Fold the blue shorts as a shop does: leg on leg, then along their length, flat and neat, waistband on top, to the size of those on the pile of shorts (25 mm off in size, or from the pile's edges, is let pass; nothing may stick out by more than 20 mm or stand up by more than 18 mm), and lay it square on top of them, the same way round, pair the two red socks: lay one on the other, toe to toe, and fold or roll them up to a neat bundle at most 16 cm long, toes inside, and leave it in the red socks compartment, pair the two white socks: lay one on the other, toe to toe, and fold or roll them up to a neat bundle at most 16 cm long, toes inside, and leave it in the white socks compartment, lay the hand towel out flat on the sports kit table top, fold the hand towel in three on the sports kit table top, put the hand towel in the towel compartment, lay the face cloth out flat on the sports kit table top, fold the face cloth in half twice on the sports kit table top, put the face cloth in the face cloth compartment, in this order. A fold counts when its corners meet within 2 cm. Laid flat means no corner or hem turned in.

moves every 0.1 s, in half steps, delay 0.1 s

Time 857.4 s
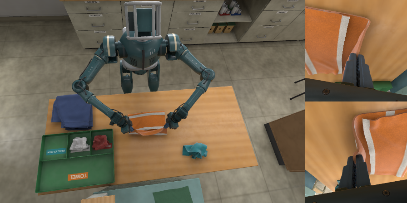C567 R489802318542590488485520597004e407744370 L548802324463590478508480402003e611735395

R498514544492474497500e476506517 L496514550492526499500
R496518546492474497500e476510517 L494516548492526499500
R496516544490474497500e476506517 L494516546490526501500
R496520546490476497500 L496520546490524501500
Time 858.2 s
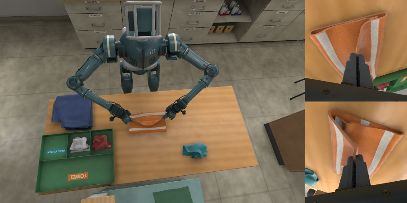C567 R487809338550586492453534581003e396748378 L546809345454586480474465410003e621738406

R495530540491478495500 L493530541490522501500
R497530538491480495500 L495530540490520503500
R495534538491480495500 L497530536490520503500
R496532532491482495500 L498530532490518503500
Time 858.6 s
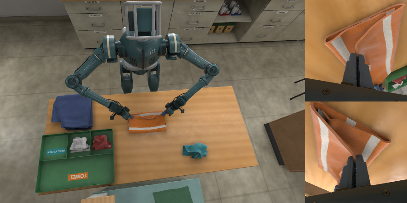C567 R487816346554584494443542571003e392751382 L545816353450584481461458418003e623741411

R495528526490484497500 L500530528492516503500
R497524522492488497500 L501526524494512501500
R498518518496492498500 L500520518494508501500
R498510512498494498500 L501512508496506501500
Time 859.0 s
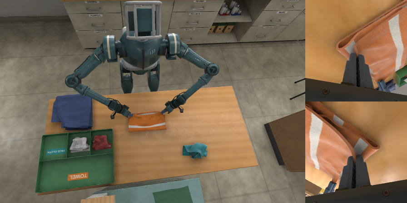C567 R486821351557582495437547562003e390753386 L545821358447583482454453424003e625745414

L502504502
R500500500
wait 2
R498502500 L502502500
R496504501 L504504501
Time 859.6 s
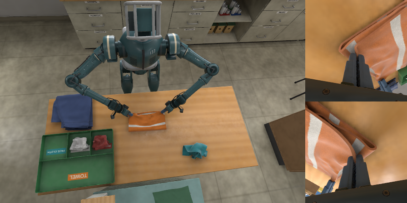C567 R486822353558582496436548560003e389754386 L545822360446582481453452426003e625745415

R492504503 L506502503
R494502503 L505500505
R496500503 L504500502
hold
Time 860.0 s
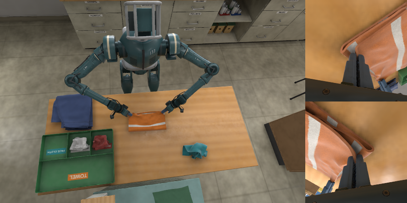C567 R484823353558582496436548560003e389754387 L546823360446582481453452426003e626745416

hold
hold
R500500500500500500521 L500500500500500500522
hold
hold
